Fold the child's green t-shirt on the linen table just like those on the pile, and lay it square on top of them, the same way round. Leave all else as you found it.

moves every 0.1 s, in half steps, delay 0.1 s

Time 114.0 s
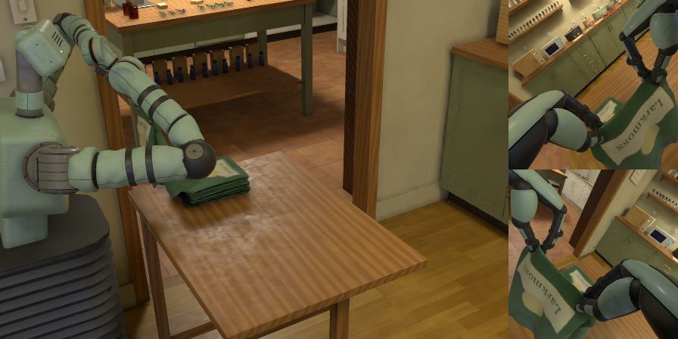C527 R423649627482596520574500567000t518529605i518542605m506539603e456645555 L409650652506597478404499472000t510466604i518455606m508452606e344605719

R493508500497502510500 L496508502494502510500
R495510501495500511500 L496510502495502511500
R496512502494500513500 L496512502494502513500t508464478
R498514503494502513500 L498514503493502512500
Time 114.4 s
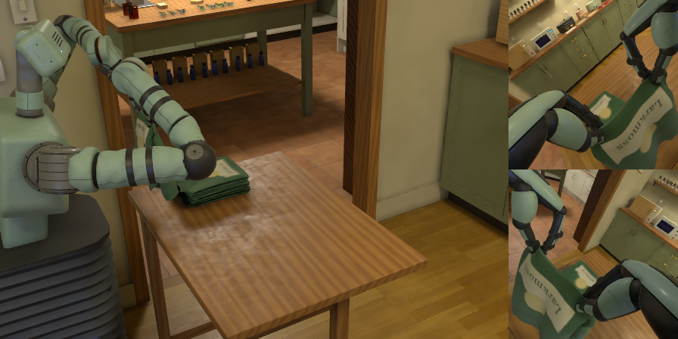C527 R422652628476595517574507567000t518529605i518542605m506539603e456646555 L409652653499597474404492473000t510466604i518455606m508452606e344606720

R502518508494504513500 L504516509493502512500
R507520511494504513500e498532511 L509520512494502513500
R517520515494504513500 L517518518495504511500
R525516517495504511500 L525514520494504510500
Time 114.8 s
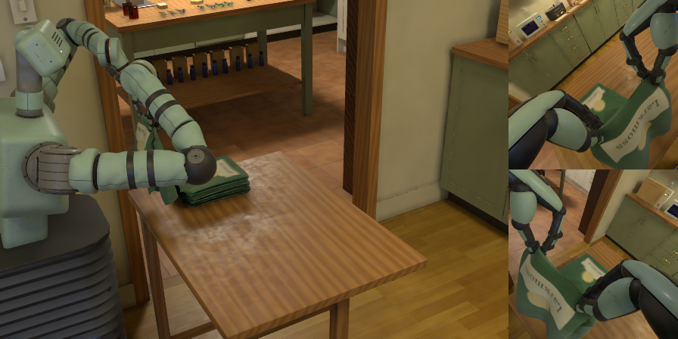C527 R422656630466593513574518564000t518529605i518542605m506539603e456650556 L410656655489595469405481475000t510466604i518456606m508452606e346609721

R527510517498502508500 L528510519496500507500
R528504515 L528506515
R529502513499502502500e495524511 L529502513499498502500
R531502514 L531500514
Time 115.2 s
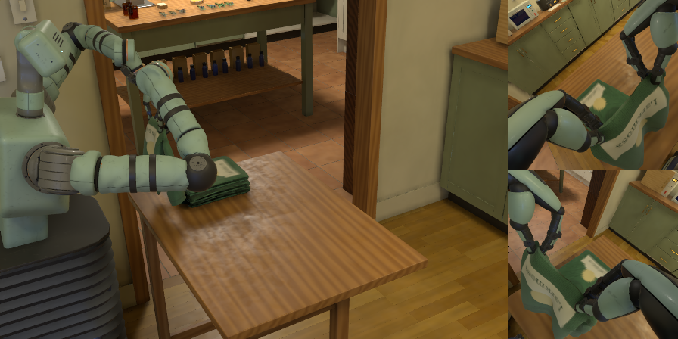C527 R428659634461591512574524563000t518529605i518542605m506539603e456655558 L416659659483593467406475477000t510466604i518456605m508452606e349613722

R531502514501502503500 L532502517499498502500
R531502514501502503500 L530502516
R531502514 L529502513499500502500
R529504513499502502500 L529504513498500503500
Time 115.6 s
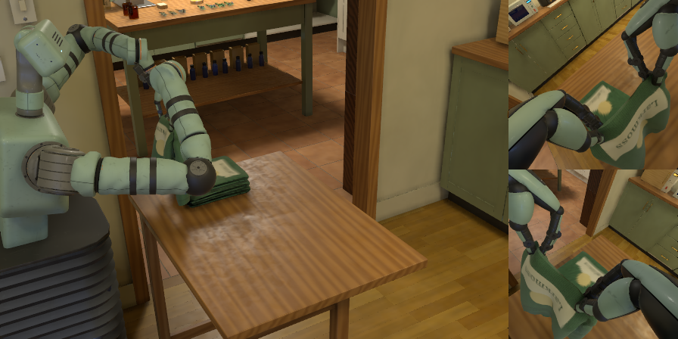C527 R436660637458590512574526561000t518529605i518542605m506539603e455658560 L423660663482592466407473476000t510466604i518456605m508452606e352614722

R526506511498500503500e495520516 L527506514498500503500
R525506513500500504500 L525506513499500502500
R523506512 L523508512499498502500
R523508509499500502500 L522508511498498503500
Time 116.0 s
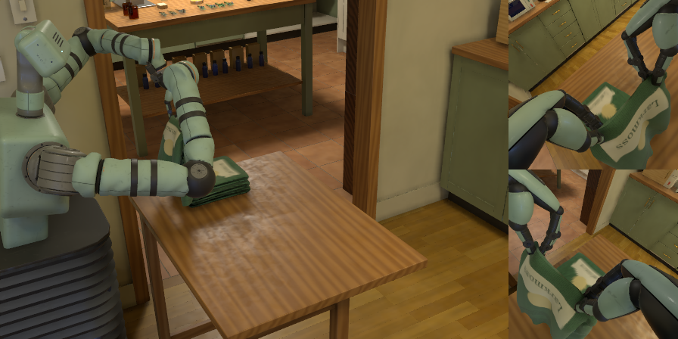C527 R443662641456589511574529561000t518529605i518542605m506539603e454662564 L430662666479591464408470477000t509466604i518456605m508452606e357617721

R521508508498500503500 L520506510
R518506509 L518506509501500503500
R516506508499500502500 L516506508501500503500
R513506506 L515506507
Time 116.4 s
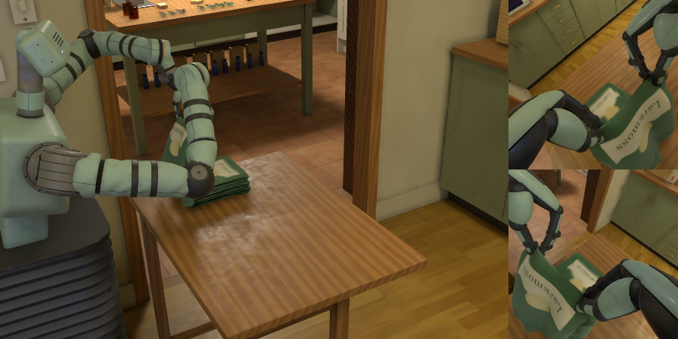C527 R448665643454588509573532561000t518529605i518542605m506539603e453663566 L435665669477590463409467477000t509466604i518456605m508452606e361619720

R506502501 L507502504500500500500
R500496500500502500500 L500498500
hold
R498496496
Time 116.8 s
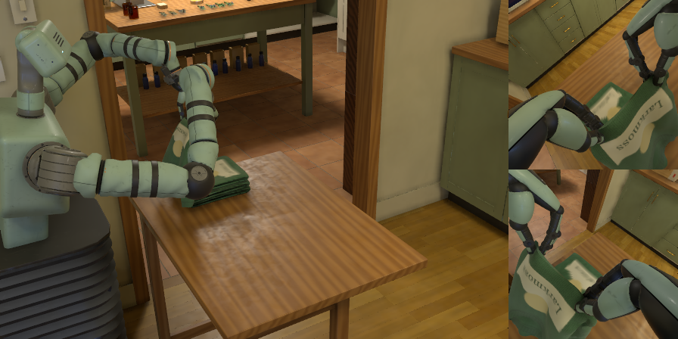C527 R449665644453588509573532560000t518529605i518542605m506539603e453664566 L437666669476590463409466477000t509466604i518456605m508452606e362620720

hold
hold
hold
R506500501501500503500e494512510 L506500501499500502500
